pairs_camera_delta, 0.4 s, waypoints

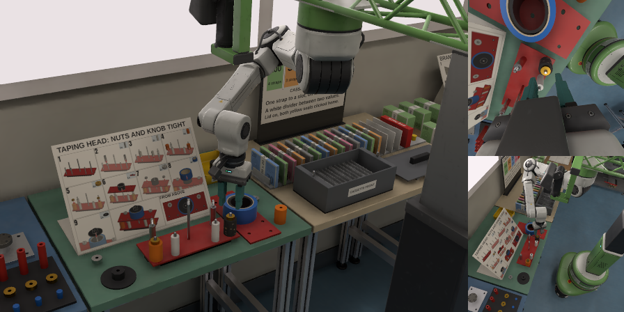R -9 126 1523, -4 89 45, 94 19 -29, 38. Base. Camera 931, 4 -89 -46

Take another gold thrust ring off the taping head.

position x=+0 y=+36 z=+23 rotation rx=+0.0 ry=+0.1 rz=-0.1 grip=-38
